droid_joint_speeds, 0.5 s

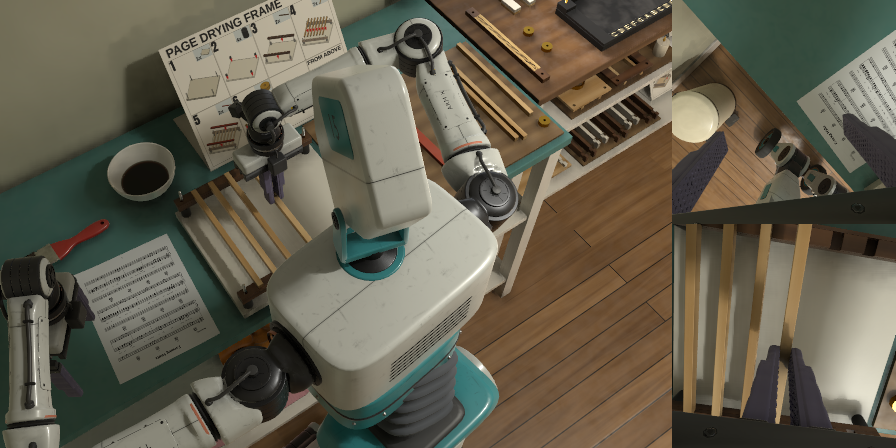R joints 106 25 -107 100 -77 78 78, 443 -80 128, 1 0 -100, -12 -99 0, 11. L joints 92 83 -71 115 99 -108 84, 353 405 213, 0 0 -100, 77 -64 0, 128. Torso joints 343. Base. Camera -356 416 1438, 42 -35 -84, -66 -75 -2

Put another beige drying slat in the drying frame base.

[-0.11, -0.01, -0.07, 0.01, -0.11, -0.10, 0.03, 0.94, 0.00, 0.00, 0.00, 0.00, 0.00, 0.00, 0.00, 0.00, 0.000, 0.000, 0.000, 0.000]
